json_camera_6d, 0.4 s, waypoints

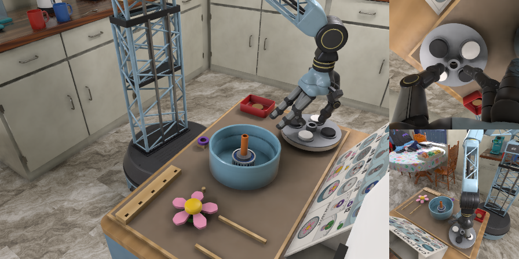R 382 -36 1036, 4 82 58, -98 13 -12, 42, tips 0 -34 176, 30 123 158, 0 32 179, -30 122 159. Camera 666, -4 -82 -58
{"arm": {"position": [0.382, -0.036, 1.036], "rotation": [0.173, 0.562, -0.809, -0.984, 0.134, -0.117], "gripper": 0.042, "thumb": [0.000, -0.034, 0.176], "index": [0.030, 0.123, 0.158], "middle": [0.000, 0.032, 0.179], "ring": [-0.030, 0.122, 0.159]}}

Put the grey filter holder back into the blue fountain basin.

{"arm": {"position": [0.383, -0.021, 1.046], "rotation": [0.173, 0.562, -0.809, -0.984, 0.134, -0.117], "gripper": 0.043, "thumb": [0.000, -0.033, 0.176], "index": [0.030, 0.124, 0.157], "middle": [0.000, 0.031, 0.179], "ring": [-0.030, 0.126, 0.155]}}
